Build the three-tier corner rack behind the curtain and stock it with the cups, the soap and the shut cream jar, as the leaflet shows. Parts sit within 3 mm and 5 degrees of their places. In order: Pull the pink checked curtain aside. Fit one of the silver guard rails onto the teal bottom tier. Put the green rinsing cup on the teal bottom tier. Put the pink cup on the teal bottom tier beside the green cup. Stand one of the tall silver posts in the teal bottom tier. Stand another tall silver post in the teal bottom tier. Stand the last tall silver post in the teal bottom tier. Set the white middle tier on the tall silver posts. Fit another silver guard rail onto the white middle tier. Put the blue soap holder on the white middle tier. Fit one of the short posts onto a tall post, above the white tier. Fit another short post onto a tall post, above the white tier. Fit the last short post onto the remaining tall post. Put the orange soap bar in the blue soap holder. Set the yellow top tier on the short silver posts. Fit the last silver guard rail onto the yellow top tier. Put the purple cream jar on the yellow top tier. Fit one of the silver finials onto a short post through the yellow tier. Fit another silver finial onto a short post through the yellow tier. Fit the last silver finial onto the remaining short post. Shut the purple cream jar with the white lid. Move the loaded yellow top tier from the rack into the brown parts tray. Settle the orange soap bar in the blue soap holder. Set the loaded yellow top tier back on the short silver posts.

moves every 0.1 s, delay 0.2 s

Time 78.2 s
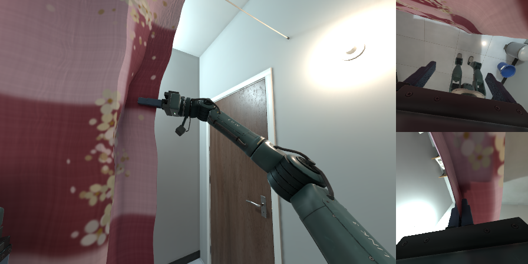C494 R453463352401489489511500401002e553517323 L423552285499600501588500548110e382522227 E471494

R492505497
R491505497
R491505496
R490506496
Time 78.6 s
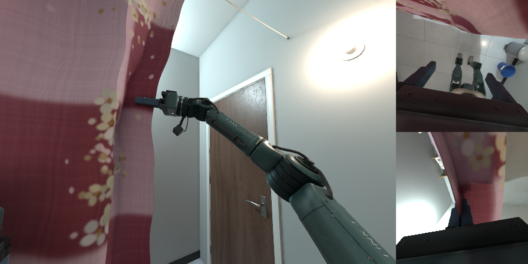C494 R451462351401489489511500401002e553516323 L423552285499600501588500548110e382522227 E471494

R490506496
R490507497
R490507497
R490507497
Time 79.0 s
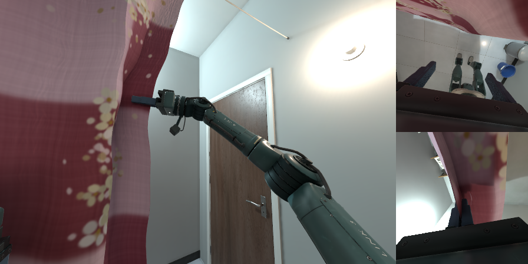C494 R449462349401489489511500401002e552516323 L423552285499600501588501548110e382522227 E471494

R500501502500500500500
hold
hold
hold
